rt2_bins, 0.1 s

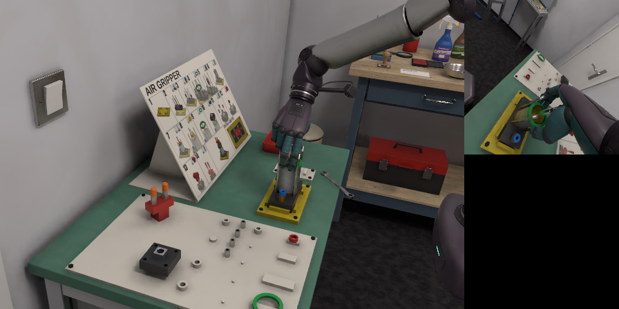R 493 -40 114, 10 0 -100, 0 100 0, 46, tips 15 15 125, 24 77 125, 6 76 125, -10 40 59, -21 40 53. Base. Camera 344 881 588, 27 -85 -46, -94 -33 6

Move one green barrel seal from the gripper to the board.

0 128 128 130 128 128 128 171 128 128 128 128 128 128 128 128 128 128 129 127 128 129 127 128 128 128
